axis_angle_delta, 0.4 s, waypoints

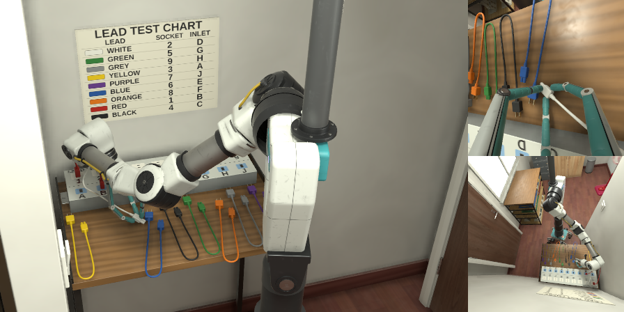R 413 -476 842, -37 11 -92, 89 -26 -39, 20, tips 0 -14 200, 16 9 200, -15 9 200. Base. Camera 132 1085 2116, 0 -83 -56, -100 -2 3

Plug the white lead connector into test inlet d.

position: 0.0 0.1 0.1; gripper: 0.0; thumb: 0.0 1.6 -0.7; index: -2.6 -1.4 -1.1; middle: 2.6 -1.4 -1.1
base: 0.0 0.1 0.0
